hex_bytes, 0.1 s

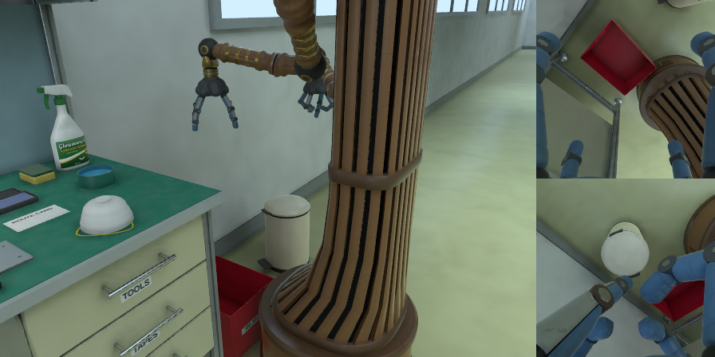R 230 463 2027, 0 100 0, -58 0 -81, 15, tips 0 0 179, 34 0 132, 0 35 132, -34 0 132. L -229 392 1639, 0 100 0, 58 0 82, 195, tips 0 110 179, 110 0 179, 0 -110 179, -110 0 179. Camera 1307, -1 37 93, 100 2 0

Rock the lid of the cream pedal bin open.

7F18187F97FE80184DEC48008008008008008008008008008008008007E97CC7F18008008000C38007B88007B9800800800847800847800800
